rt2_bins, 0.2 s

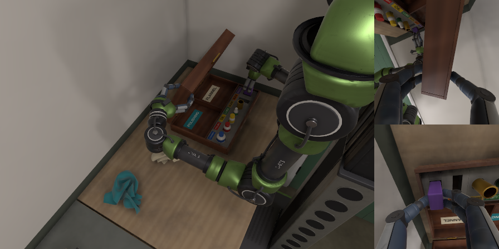R 335 -347 79, 15 0 -99, 0 100 0, 21, tips 0 -20 145, 12 17 146, -12 18 146. L 491 6 282, -14 -98 -16, 90 -20 39, 46, tips 0 32 145, 12 -31 146, -12 -30 146. Base. Camera 114 593 983, 33 -52 -79, -87 -49 -3

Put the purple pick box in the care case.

0 128 128 125 128 128 128 243 128 128 128 128 128 128 128 128 128 128 128 128 128 128 128 192 128 128 128 128 128 128 128 128 128 128 128 128
